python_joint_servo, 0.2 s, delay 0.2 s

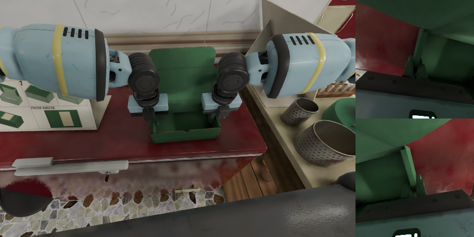R joints 135 41 -112 113 90 -74 73, 487 -184 35, 8 -1 -100, -5 -100 1, 9. L joints 140 13 -117 98 104 -66 75, 497 35 42, 6 1 -100, -5 -100 -1, 9. Torso joints 357. Base. Head -8 52. Camera 205 -11 429, 61 -9 -79, -14 -99 0
right.servo_j([2.356, 0.710, -1.956, 1.969, 1.579, -1.283, 1.280])
right.gripper.move(0.009)
left.servo_j([2.452, 0.232, -2.047, 1.708, 1.809, -1.152, 1.310])
left.gripper.move(0.009)
torso.move(0.357)
base.move(0.000, 0.000, 0.000)
head.move(-0.142, 0.909)

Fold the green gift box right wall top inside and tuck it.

right.servo_j([2.352, 0.735, -1.961, 1.974, 1.570, -1.283, 1.265])
right.gripper.move(0.006)
left.servo_j([2.439, 0.201, -2.042, 1.686, 1.804, -1.153, 1.321])
left.gripper.move(0.005)
